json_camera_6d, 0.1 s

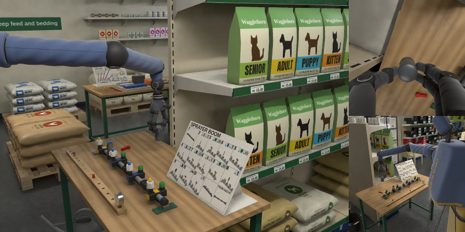R -88 74 1865, 2 96 28, -61 24 -76, 38, tips 0 -30 176, 15 30 178, -15 30 178. Base. Camera 1584, -1 -96 -28
{"arm": {"position": [-0.088, 0.074, 1.865], "rotation": [0.795, 0.154, -0.587, -0.606, 0.236, -0.759], "gripper": 0.038, "thumb": [0.000, -0.030, 0.176], "index": [0.015, 0.030, 0.178], "middle": [-0.015, 0.030, 0.178]}, "base": [0.000, 0.000, 0.000]}

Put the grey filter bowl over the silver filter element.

{"arm": {"position": [-0.108, 0.069, 1.853], "rotation": [0.880, 0.122, -0.459, -0.474, 0.246, -0.845], "gripper": 0.023, "thumb": [0.000, -0.016, 0.172], "index": [0.015, 0.017, 0.174], "middle": [-0.015, 0.017, 0.175]}, "base": [0.000, 0.000, 0.000]}
